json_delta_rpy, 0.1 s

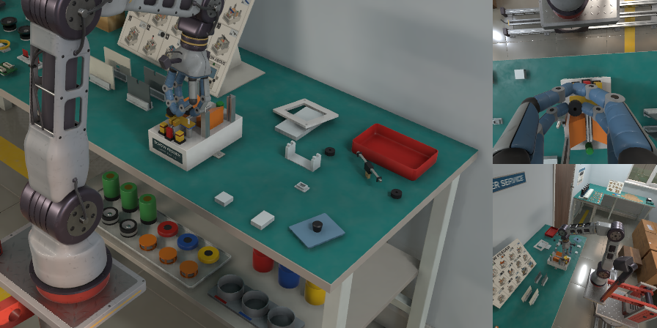R 675 5 145, -25 1 -97, 5 100 0, 0, tips 18 -7 143, 18 3 142, -18 17 145, -18 -17 145. Base. Camera -389 -1053 1100, 62 51 -59, 64 -76 2

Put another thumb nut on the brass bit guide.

{"arm": {"position": {"x": -0.1, "y": -0.3, "z": -1.5}}}
